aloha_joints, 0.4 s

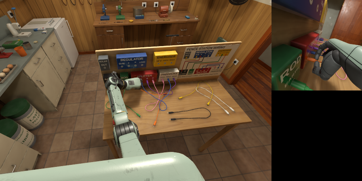R joints -101 43 53 -58 -84 107, 130 745 99, 27 42 -87, 96 -1 29, 0, tips 22 44 129, 29 64 131, 8 54 76, -14 52 68. Torso joints 673. Base. Head 83 48. Camera 40 75 792, 8 67 -74, 99 -12 0
[-1.769, 0.746, 0.929, -1.007, -1.459, 1.873, 0.00, 0.022, 0.044, 0.129, 0.029, 0.064, 0.131, 0.008, 0.054, 0.076, -0.014, 0.052, 0.068, 0.673, 0.000, 0.000, 0.000, 1.452, 0.839]

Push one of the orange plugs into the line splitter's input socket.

[-1.773, 0.736, 0.955, -1.005, -1.463, 1.854, 0.00, 0.024, 0.054, 0.124, 0.027, 0.054, 0.125, 0.008, 0.053, 0.076, -0.014, 0.051, 0.068, 0.673, 0.000, 0.000, 0.000, 1.451, 0.839]
